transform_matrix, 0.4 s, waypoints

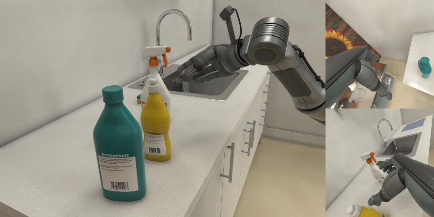R 526 -465 1120, 77 -37 -52, -46 -89 -4, 106, tips 18 -6 148, 25 118 149, 5 117 149, -15 118 144, -33 118 125. L 702 -102 1345, 0 0 -100, -100 0 0, 114, tips 18 13 147, 25 -124 148, 5 -124 149, -15 -125 145, -33 -123 122. Camera 765 168 1308, -26 -88 -39, -96 29 -4
right matrix: 0.449 -0.458 0.767 0.526 -0.272 -0.888 -0.372 -0.465 0.851 -0.042 -0.523 1.120; gripper: 0.106; thumb: 0.018 -0.006 0.148; index: 0.025 0.118 0.149; middle: 0.005 0.117 0.149; ring: -0.015 0.118 0.144; little: -0.033 0.118 0.125
left matrix: 0.001 -1.000 -0.003 0.702 -1.000 -0.001 0.001 -0.102 -0.001 0.003 -1.000 1.345; gripper: 0.114; thumb: 0.018 0.013 0.147; index: 0.025 -0.124 0.148; middle: 0.005 -0.124 0.149; ring: -0.015 -0.125 0.145; little: -0.033 -0.123 0.122

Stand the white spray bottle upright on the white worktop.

right matrix: 0.415 -0.516 0.749 0.510 -0.259 -0.856 -0.446 -0.523 0.872 -0.009 -0.489 1.079; ring: -0.015 0.119 0.144; little: -0.033 0.119 0.124
left matrix: 0.001 -1.000 -0.002 0.702 -1.000 -0.001 0.001 -0.102 -0.001 0.002 -1.000 1.345
